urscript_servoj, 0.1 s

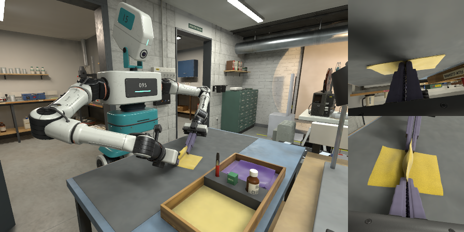R joints 68 44 -89 89 -48 58 -85, 423 -43 20, -24 79 -57, 96 29 1, 3. L joints 70 67 -102 123 98 -18 -38, 388 77 21, 24 -79 -57, 96 28 0, 3. Torso joints 366. Base. Camera 892 -532 364, -68 70 -20, 72 70 -1
servoj([1.1942, 0.7687, -1.5456, 1.5448, -0.8354, 1.0163, -1.4904]) # right
rq_move(250) # right
servoj([1.2222, 1.1637, -1.7794, 2.1549, 1.7040, -0.3082, -0.6560]) # left
rq_move(248) # left
set_torso([0.366])
set_base([0.000, 0.000, 0.0000])

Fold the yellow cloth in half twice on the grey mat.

servoj([1.2082, 0.7757, -1.5476, 1.5643, -0.8439, 1.0157, -1.4663]) # right
rq_move(249) # right
servoj([1.2383, 1.1707, -1.7768, 2.1679, 1.6906, -0.3237, -0.6295]) # left
